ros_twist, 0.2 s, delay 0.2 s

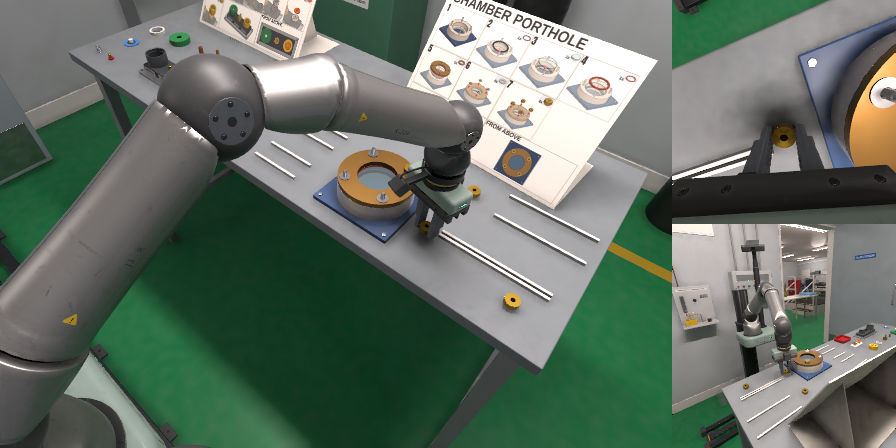R 678 -131 22, 0 0 -100, 26 97 0, 25. Base. Camera 174 -328 621, 50 41 -76, 66 -75 2

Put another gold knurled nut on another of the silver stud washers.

twist: {linear: {x: -0.007, y: 0.056, z: 0.174}, angular: {x: 0.00, y: -0.01, z: 0.96}}
gripper: {position: 0.012}
cmd_vel: {linear: {x: 0.000, y: 0.000}, angular: {z: 0.00}}
